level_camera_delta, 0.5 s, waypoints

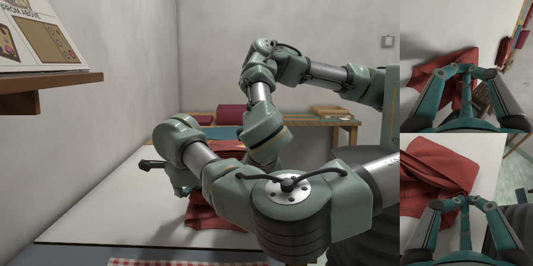R 130 291 772, 6 69 72, 99 6 -14, 0, tips 0 -10 145, 6 3 147, -8 0 146. L -30 292 802, 6 67 74, -46 -64 62, 2, tips 0 5 147, 6 -7 147, -11 -6 144. Base. Camera 368, 0 20 98, 100 2 0

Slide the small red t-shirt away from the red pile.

R499528480511500499523t500519488i470483474m528488477 L496527483509500500521t500476484i472520476m523513484
